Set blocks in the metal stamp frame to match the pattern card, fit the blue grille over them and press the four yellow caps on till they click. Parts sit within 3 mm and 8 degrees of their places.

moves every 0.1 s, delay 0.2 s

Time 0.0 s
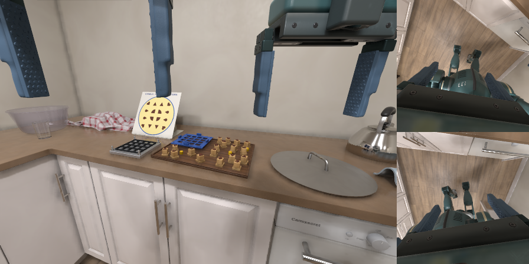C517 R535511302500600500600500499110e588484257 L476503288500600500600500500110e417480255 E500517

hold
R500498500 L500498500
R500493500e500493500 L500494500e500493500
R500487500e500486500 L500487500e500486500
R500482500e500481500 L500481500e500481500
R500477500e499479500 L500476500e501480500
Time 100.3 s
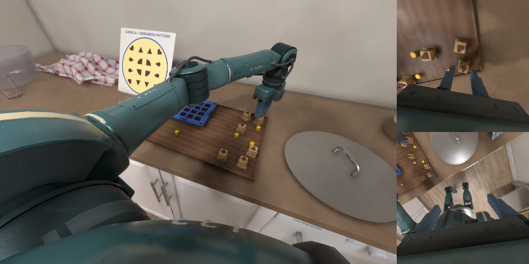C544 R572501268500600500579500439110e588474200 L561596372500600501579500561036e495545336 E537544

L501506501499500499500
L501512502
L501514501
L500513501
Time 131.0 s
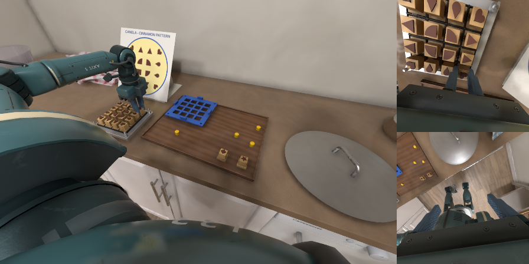C544 R572501268499600500579500439110e588474200 L440600385500600500536500593022e399541321 E537544

L500501500500500500510
L500501500500500500503
L500494500
L500481498
L513473497
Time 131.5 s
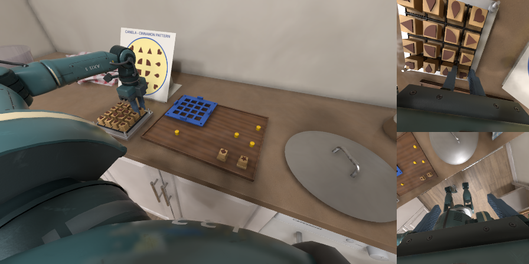C544 R572501268499600500579500439110e588474200 L440600385500600501536499593030e399541321 E537544

L534479494500502500500
L550489491500503500500
L556496489500503500500e520503521
L558501487499502500500
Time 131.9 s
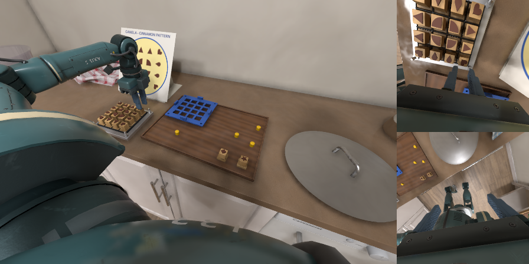C544 R572500268500600500579500439110e588474200 L446592383500600500537500593025e401541323 E537544

L559502488499502500500
L552505489500502500500
L541507492500502499500
L527508494
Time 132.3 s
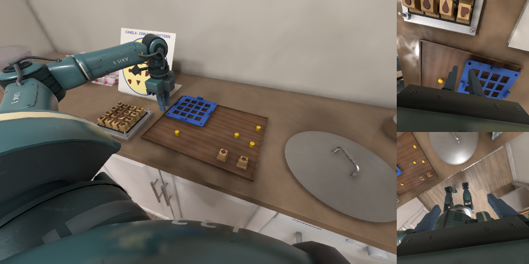C544 R572501268500600500579500439110e588474200 L471592378500600500541500591025e412544333 E537544

L514507497
L506504499
L502502500
hold
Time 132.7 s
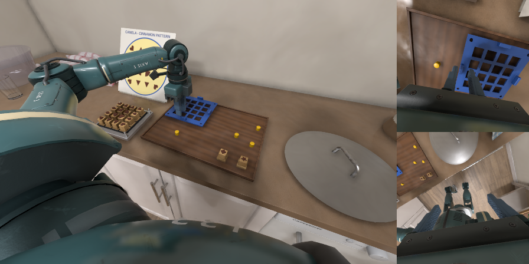C544 R572501268500600500579500439110e588474200 L484595375500600500542500591025e419546337 E537544

hold
hold
L501506498500501501500
L502512496
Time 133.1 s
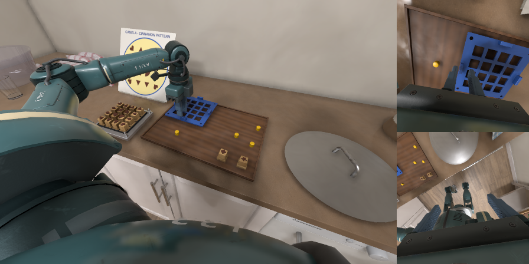C544 R572501268499600500579500439110e588474200 L484595375500600500542500591025e419546337 E537544

L502515496
L501513498
L500509500
L500504500500500500475
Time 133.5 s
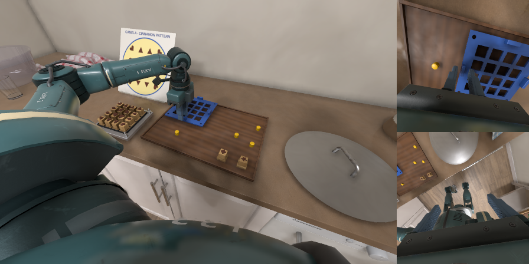C544 R572501268499600500579500439110e588474200 L485600374499600500543500590025e420547337 E537544

L500501500
hold
hold
hold
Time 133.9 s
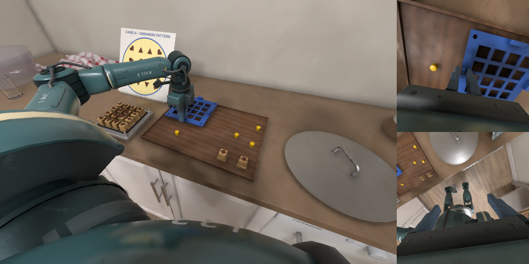C544 R572501268499600500579500439110e588474200 L485602374499600500543500590011e420548337 E537544

hold
L500498500
L500487500
L498474499
L487466493
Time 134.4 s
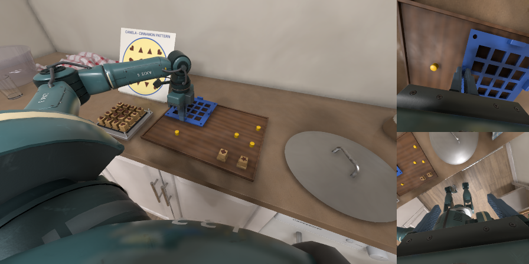C544 R572501268499600500579500439110e588474200 L485601374499600500543501590007e420548337 E537544

L474467486501499500500
L460480481500498500500
L449495481500498500500
L444502489500498500500
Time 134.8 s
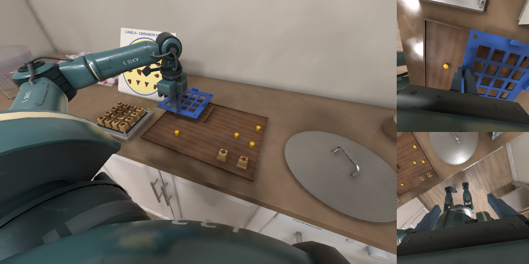C544 R572501268499600500579500439110e588474200 L477588370500600501542500591007e414544334 E537544

L442502497500498500500
L442503504499498500500
L442503508500498500500e477494471
L442503510500498500500
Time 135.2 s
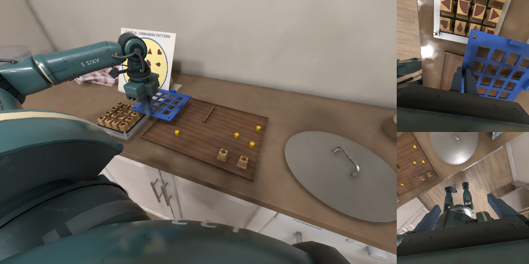C544 R572501268499600500579500439110e588474200 L453588366500600500540500592007e397539319 E537544

L444502510501498500500
L453503507
L465504505
L479504503
